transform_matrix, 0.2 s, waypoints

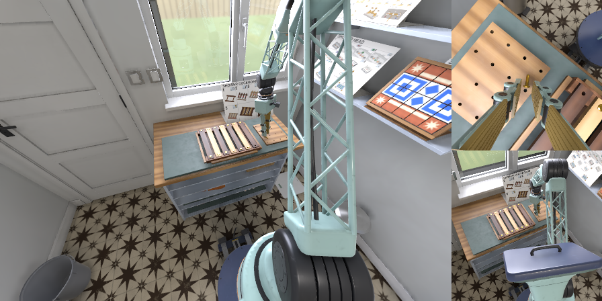R 720 -322 79, -18 -11 -98, -51 86 0, 24. Camera 55 185 749, 64 -21 -74, -32 -95 0
matrix: -0.838 -0.514 -0.183 0.720 -0.503 0.858 -0.109 -0.322 0.213 0.001 -0.977 0.079; gripper: 0.024

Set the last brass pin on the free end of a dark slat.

matrix: -0.834 -0.521 -0.181 0.719 -0.510 0.853 -0.111 -0.322 0.213 0.000 -0.977 0.065
